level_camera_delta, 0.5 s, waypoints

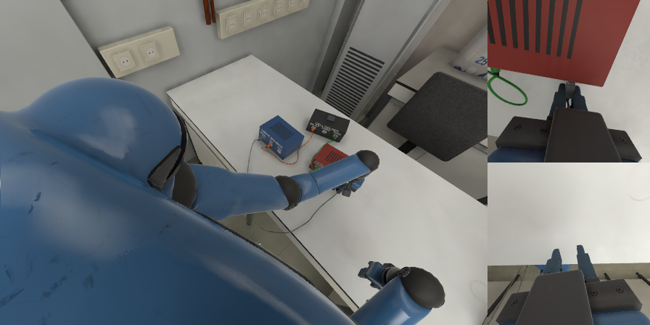R 410 716 4, 8 99 8, 74 -1 -67, 31. L 411 746 336, 1 100 0, 75 0 -66, 14. Base. Head 42 58. Camera 794, 0 85 53, 100 0 0

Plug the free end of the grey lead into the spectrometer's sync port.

R500500500 L499508503500501500486 B500500500
